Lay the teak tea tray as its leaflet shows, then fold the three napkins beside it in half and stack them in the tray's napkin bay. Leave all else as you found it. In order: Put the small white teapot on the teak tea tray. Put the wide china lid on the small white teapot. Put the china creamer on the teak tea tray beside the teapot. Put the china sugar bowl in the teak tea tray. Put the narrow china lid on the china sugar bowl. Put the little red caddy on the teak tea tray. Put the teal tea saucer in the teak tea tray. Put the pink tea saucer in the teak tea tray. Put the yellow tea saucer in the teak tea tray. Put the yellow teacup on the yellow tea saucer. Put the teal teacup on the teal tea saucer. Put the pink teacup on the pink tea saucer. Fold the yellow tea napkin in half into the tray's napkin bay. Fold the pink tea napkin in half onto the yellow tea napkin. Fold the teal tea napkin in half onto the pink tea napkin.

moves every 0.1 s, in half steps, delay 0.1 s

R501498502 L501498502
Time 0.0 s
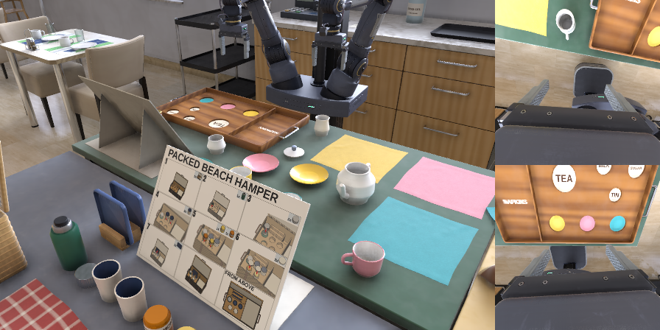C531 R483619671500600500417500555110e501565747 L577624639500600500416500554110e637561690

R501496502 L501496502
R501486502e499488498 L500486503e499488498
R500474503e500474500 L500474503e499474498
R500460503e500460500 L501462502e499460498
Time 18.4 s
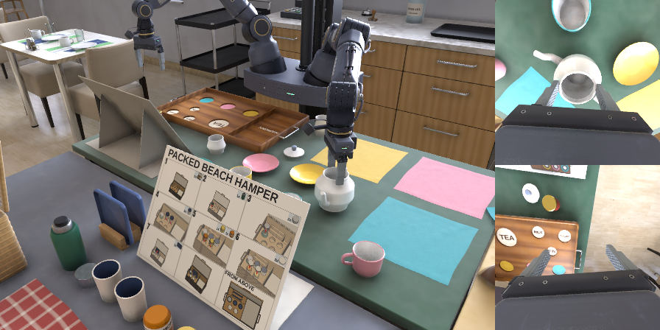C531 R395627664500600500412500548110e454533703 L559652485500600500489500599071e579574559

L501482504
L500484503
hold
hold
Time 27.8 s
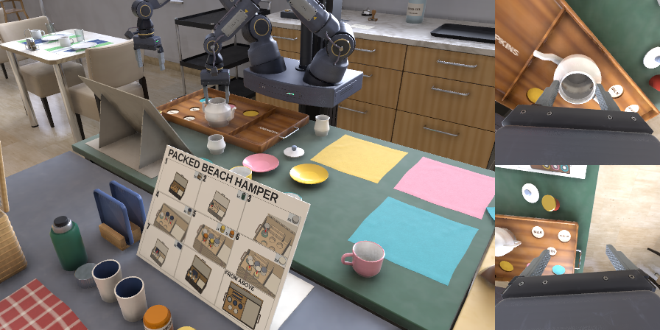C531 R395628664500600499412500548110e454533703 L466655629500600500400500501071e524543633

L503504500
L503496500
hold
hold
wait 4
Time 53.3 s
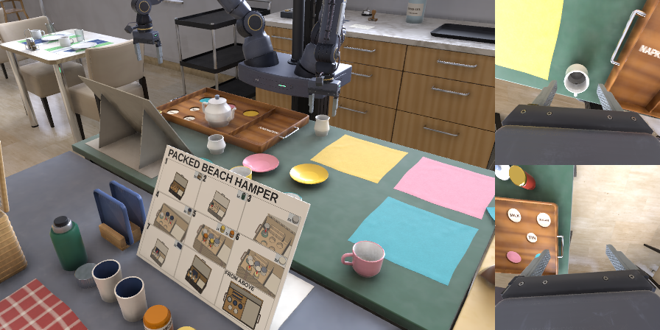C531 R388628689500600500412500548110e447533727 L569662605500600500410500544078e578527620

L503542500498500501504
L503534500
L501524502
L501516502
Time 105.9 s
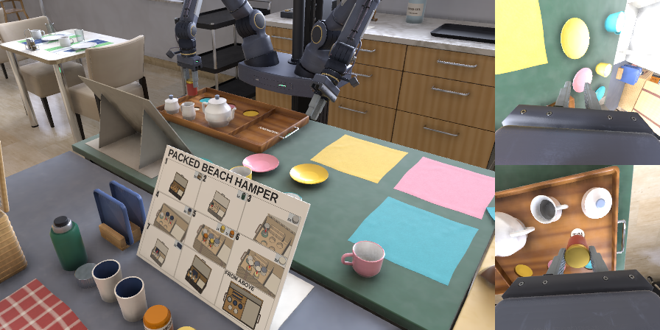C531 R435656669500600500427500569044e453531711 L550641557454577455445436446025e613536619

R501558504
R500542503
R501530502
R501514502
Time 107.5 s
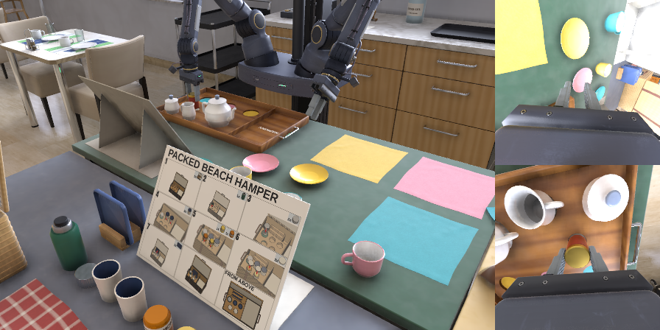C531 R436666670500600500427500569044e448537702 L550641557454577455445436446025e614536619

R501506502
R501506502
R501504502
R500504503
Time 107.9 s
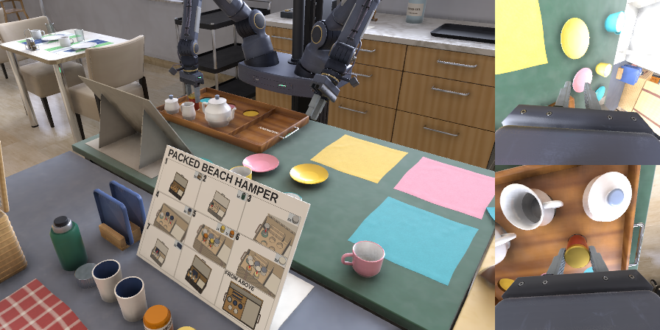C531 R436668670500600500428500569044e447538701 L550641557454577455445436446025e614536619

R501506502
R501506502
R501506502
R501498502
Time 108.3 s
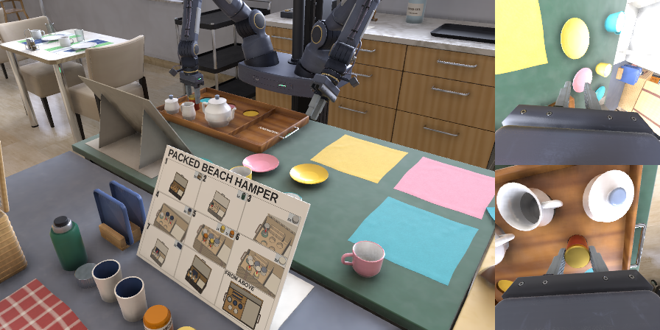C531 R436669670500600500428500569044e447539700 L550641557454577455445436446025e614536619

hold
hold
R500500503
hold
hold
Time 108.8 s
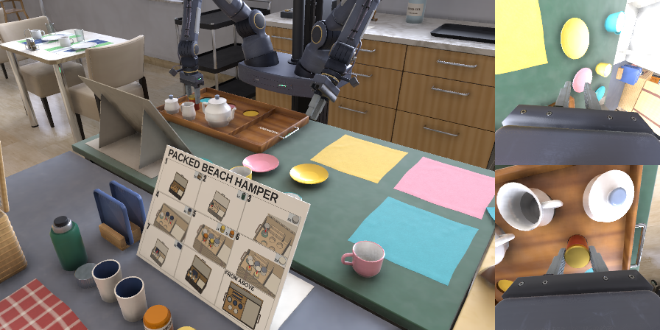C531 R436669670500600500427500569044e447539701 L550641557454577455445436446025e614536619

R501500502500500500514
R501500502500500500508
hold
hold
R500498503500500500505
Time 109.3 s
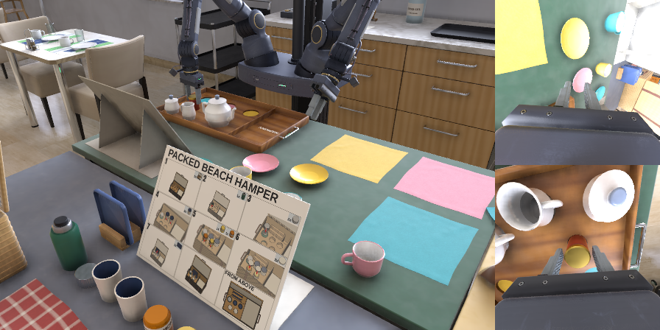C531 R436669670500600500427500569052e447539701 L550641557454577455445436446025e614536619

hold
hold
hold
R500500500
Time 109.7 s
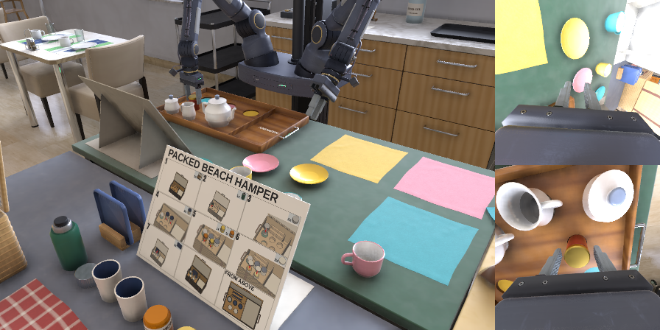C531 R436669670500600500427500569062e447539701 L550641557454577455445436446025e614536619

hold
hold
hold
R501488502
R503474503
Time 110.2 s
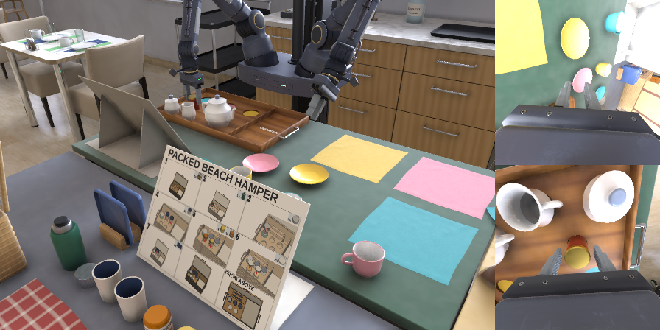C531 R436667670500600500428500569062e447538701 L550641557454577455445436446025e614536619

R501458502
R500446503
R500434503
R499426506499500498505
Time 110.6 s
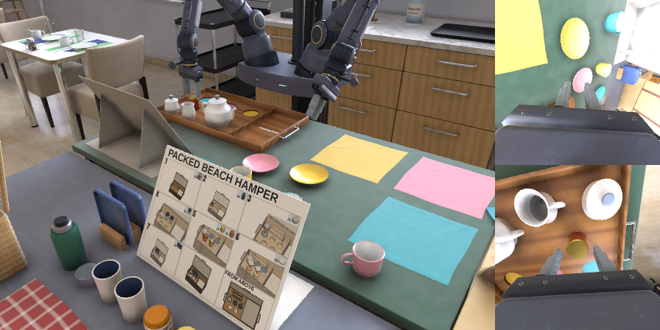C531 R436655670500600500427500569062e452532708 L550641557454577455445436446025e614536619

R495434509497494500500
R486446514496488501506
R479466519493478501500
R475480523492472499504
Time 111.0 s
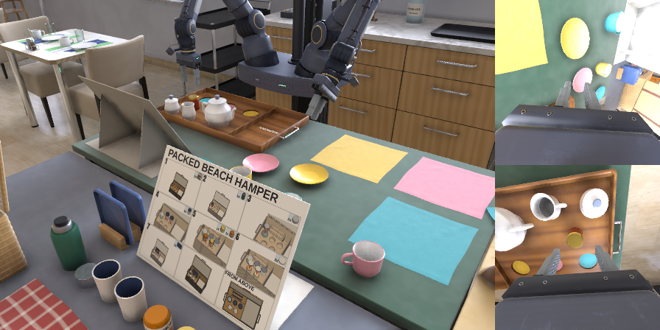C531 R432646673500600496420503560072e456527719 L550641557454577455445436446025e614536619

R473488527490468500500
R470490527488468502504
R471492528487468500500
R471492528489468499503
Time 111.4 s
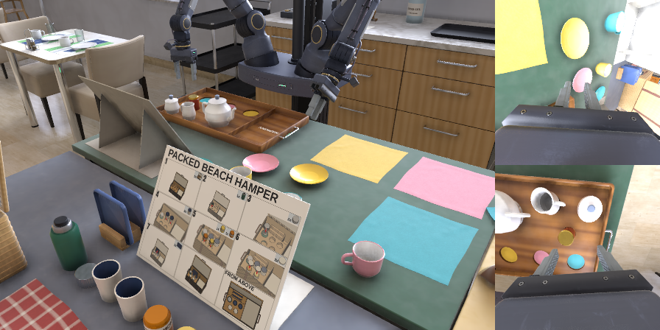C531 R427644678502599488409507540079e455527727 L550641557454577455445436446025e614536619

R471492528490466500500
R470492527490466500504
R470492530488468502500
R471492528488468502504
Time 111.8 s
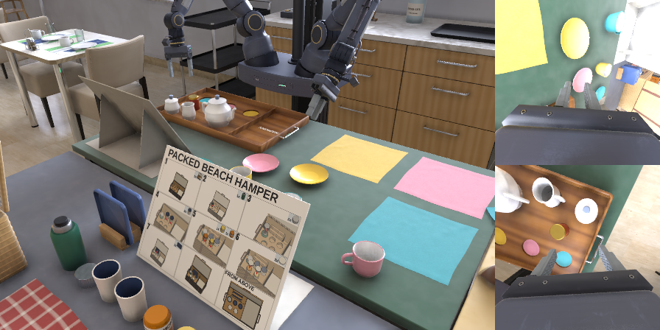C531 R420642683505598482402508517087e454528734 L550641557454577455445436446025e614536619

R471492528490468500500
R473492527489468499504
R471492528489466499500
R473492530490468500504
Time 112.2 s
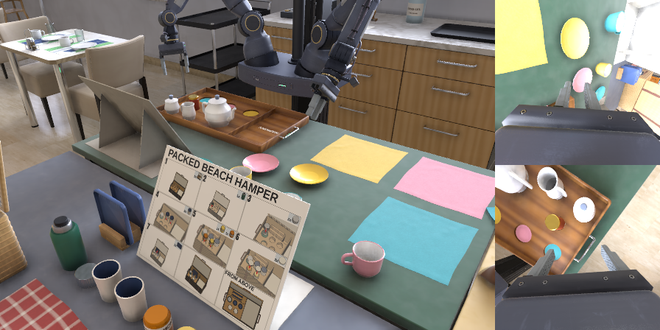C531 R414641689511596476401509493095e452530739 L550641557454577455445436446025e614536619

R473492530488468502500
R473492530488468502504
R474492529490468500500
R473492527490468500504
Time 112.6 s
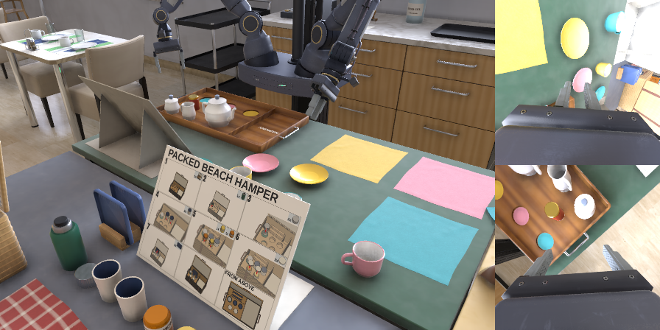C531 R408639695516595472405507470103e450533743 L550641557454577455445436446025e614536619

R473492530490468500500
R473492530489466499503
R473492530487468500500
R473492530488468502503
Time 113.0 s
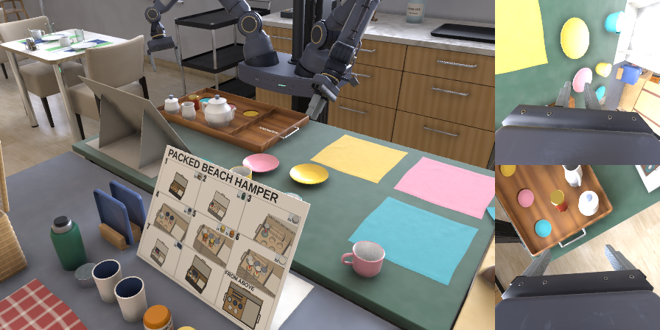C531 R402638701523592469415504448109e446537746 L550641557454577455445436446025e614536619

R477494526491472502500
R482494522493478501500
R485494517494482499500
R490496510496488501500
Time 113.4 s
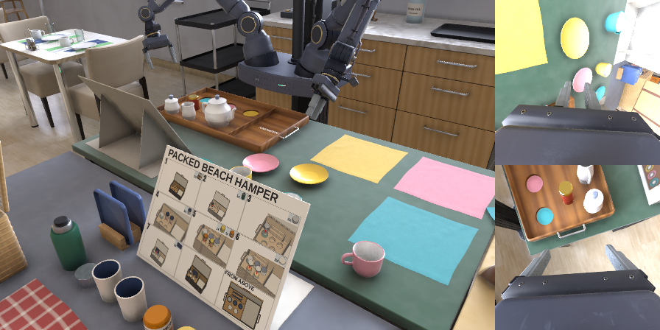C531 R399637705528591468424501435109e443540748 L550641557454577455445436446025e614536619

R497498505497494500500
hold
hold
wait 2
L491500502498500501500
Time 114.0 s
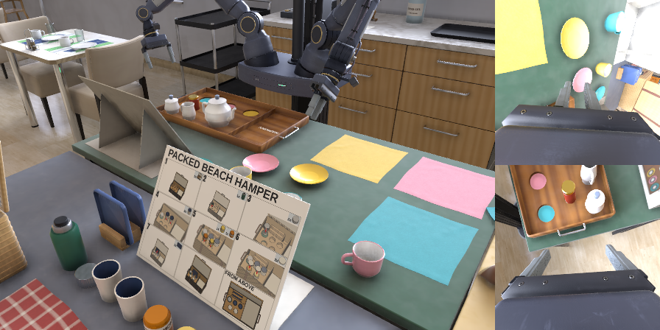C531 R398637705529590468425500434109e442541749 L550641557454577455445436446025e613536619

L477502500
L462504500497500503500
L452506501495500504500
L436508500495500507500
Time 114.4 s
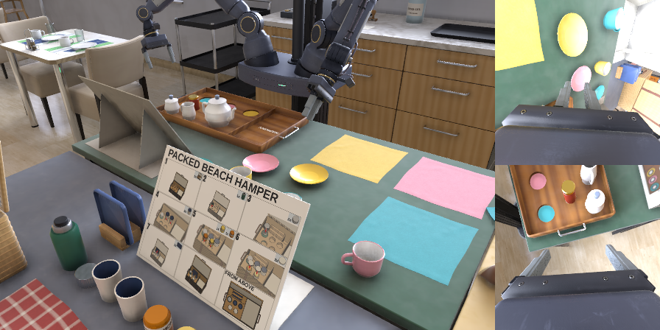C531 R398637705529590468425500434109e442541749 L545642557453575454446434447025e607535615

L426510501495500507500
L422510499494500505500
L420510500494500505500
L419510499493500508500
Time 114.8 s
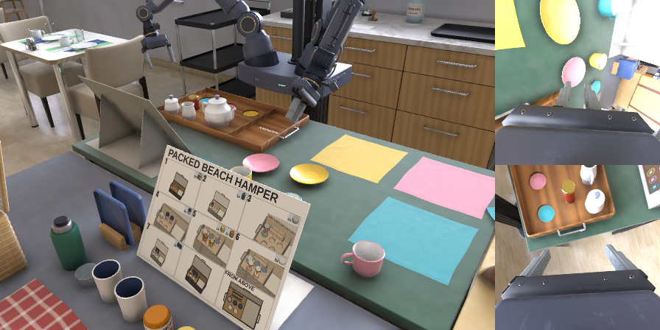C531 R398637705529590468425500434109e442541749 L529644557450572451449430450025e593537608

L420510500493500508500
L422510499492500506500
L420508500492500506500
L420510500495500507500
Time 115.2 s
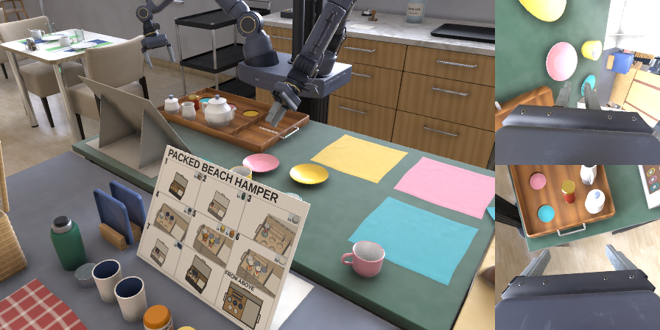C531 R398637705529590468425500434109e442541749 L510647556446566448452425454025e580541602

L420510500495500507500
L420510500493500508500
L420510500492500506500
L420510500494500505500
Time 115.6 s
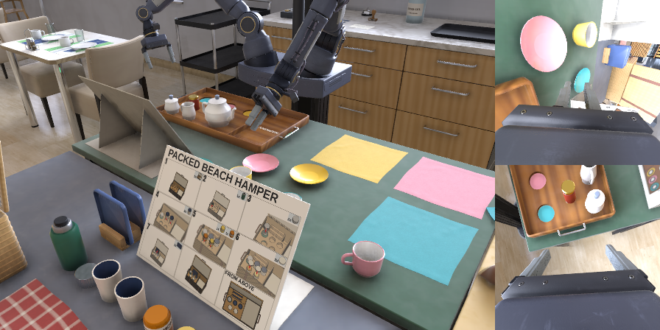C531 R398637705529590468425500434109e442541749 L493649556443561445456421457025e567546599

L420510500494500505500
L423512498493500508500
L426514498493500508500e436536498
L437524495495500507500
